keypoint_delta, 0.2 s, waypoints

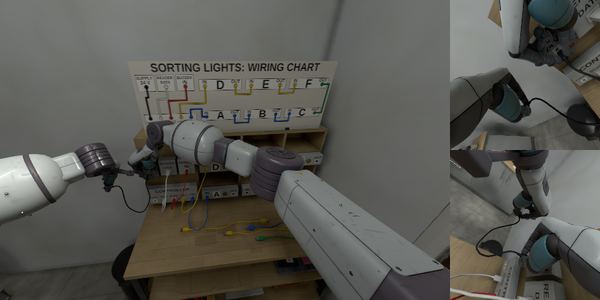R -354 463 604, 2 99 16, -100 1 3, 0, tips 22 44 153, 24 70 155, 9 56 79. L -490 467 538, -39 92 -1, 28 10 -96, 0, tips 22 -46 153, 25 -73 154, 8 -56 78. Base. Head 0 29. Camera 695, 0 48 88, 100 0 0

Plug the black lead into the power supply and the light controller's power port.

R500500501t506530488i506472487m500500500 L500500500t504484495i503517494m500500500 B500500500
